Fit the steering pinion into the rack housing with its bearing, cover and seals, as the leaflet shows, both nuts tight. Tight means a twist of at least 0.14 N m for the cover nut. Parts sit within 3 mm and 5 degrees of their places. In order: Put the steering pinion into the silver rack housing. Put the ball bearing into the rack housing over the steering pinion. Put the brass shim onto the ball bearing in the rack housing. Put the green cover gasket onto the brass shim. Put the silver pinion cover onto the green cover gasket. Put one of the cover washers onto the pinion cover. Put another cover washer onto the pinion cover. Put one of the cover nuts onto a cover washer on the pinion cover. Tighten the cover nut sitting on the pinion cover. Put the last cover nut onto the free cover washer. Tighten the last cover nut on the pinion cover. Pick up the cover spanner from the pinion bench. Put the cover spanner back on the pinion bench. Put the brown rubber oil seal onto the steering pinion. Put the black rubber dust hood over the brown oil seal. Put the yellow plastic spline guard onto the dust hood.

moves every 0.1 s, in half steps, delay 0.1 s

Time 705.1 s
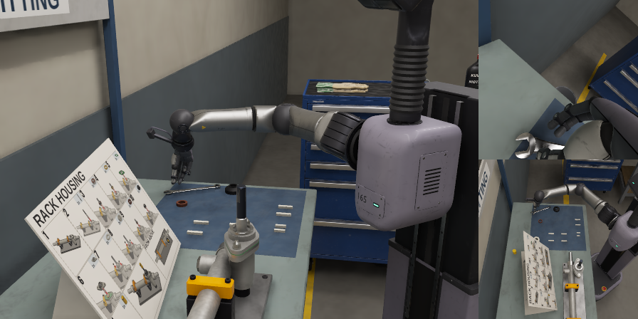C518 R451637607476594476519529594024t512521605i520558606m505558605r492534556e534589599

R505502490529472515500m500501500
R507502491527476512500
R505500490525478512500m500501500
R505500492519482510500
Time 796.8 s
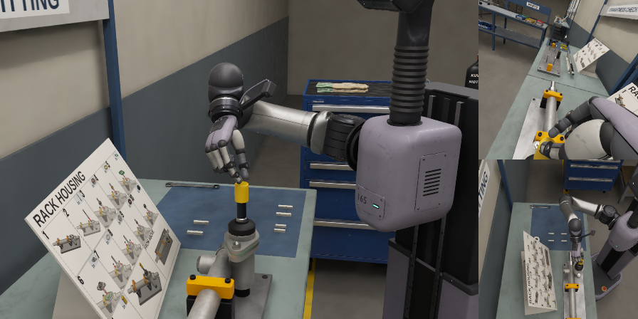C518 R500581464540588475446501416000t513530605i513550605m505536563r492534556e499575564

Rt501506498i501495498m500500499r500500499
Rt501513495i502488495m500500498r500500498
Rt502521489i503480489m500500497r500500497
Rt503524487i504477487
Rt500495502i498505502m500500502r500500502
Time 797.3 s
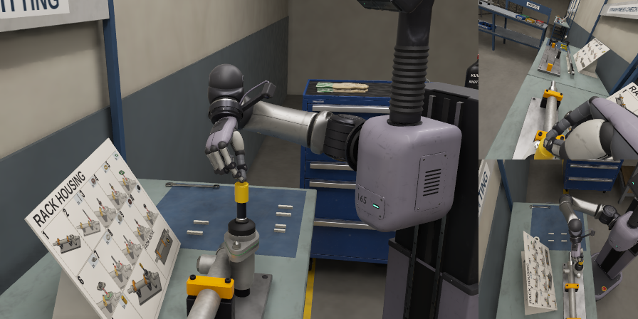C518 R500582464540588475446501416000t512536603i515543604m505536560r492534553e499575565

R500502500t503504499i500496498m500500502r500500502
R500506500t502495502i499504501m500500503r500500503
R500508500i499503501
R502508498
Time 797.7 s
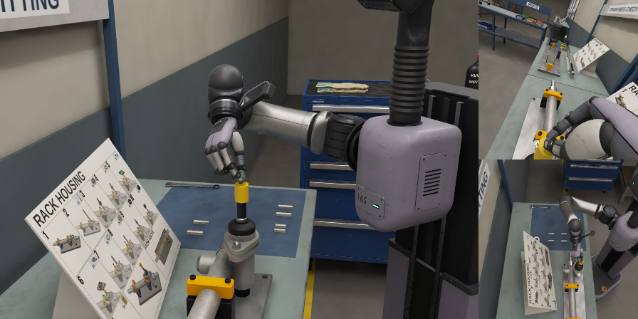C518 R500582464540588475446501416000t512535603i514544604m505536561r492534554e499575565

R502508498t500496501
R502512498
R504514498t500495502
R504518498
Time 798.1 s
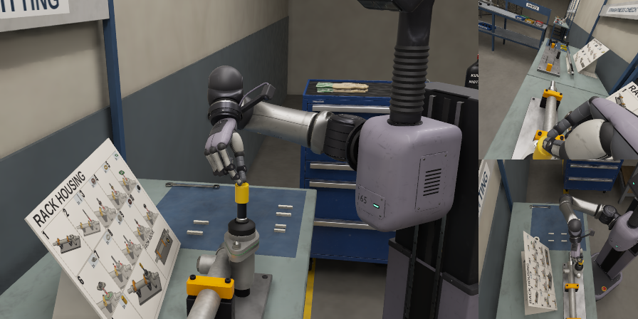C518 R500582464540588474446500416000t513534603i514546605m505536562r492534555e499575565

R504520498t499494502
R504522498t499493502
R504524498t499492502
R504526498t499491502i500501501
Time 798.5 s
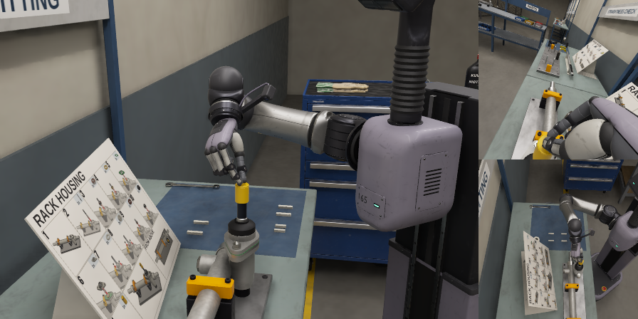C518 R500582464539588473446499416000t514535604i514547605m505536562r492534555e499576566

Rt498490502
hold
Rt497490502
Rt497489502i499503500
Rt496489503
R506526499i498504501
Rt496488503
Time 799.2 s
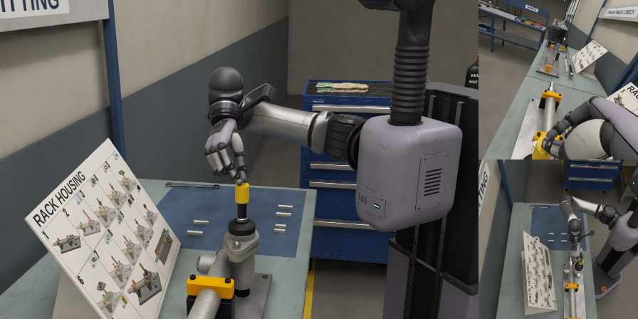C518 R500582464539588473445499416000t514534603i514546605m505536562r492534555e499576566

R504524496t498497500i500497499
R504518496t499504498i501492497m500500498r500500498
R504510498t499505498m500500497
R504500498t499503499i500495498m500500498
